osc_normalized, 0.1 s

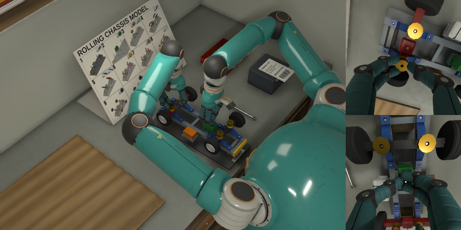R 391 -56 107, 0 0 -100, -8 100 0, 0, tips 0 -9 144, 12 4 143, -12 4 143. L 526 -11 117, 0 0 -100, -94 -35 0, 11, tips 0 15 145, 12 -14 146, -12 -13 146. Base. Camera -257 808 1315, 46 -49 -74, -73 -68 -1

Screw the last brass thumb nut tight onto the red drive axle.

[0.000, 0.000, 0.000, 0.000, 0.000, 0.000, 1.00, 0.000, 0.000, 0.000, 0.000, 0.000, 0.000, 0.000, 0.000, 0.000, -0.001, 0.002, 0.000, -0.003, 0.003, -0.270, 0.99, 0.000, 0.000, 0.000, 0.000, 0.000, 0.000, 0.000, 0.000, 0.000, 0.000, 0.000, 0.000]
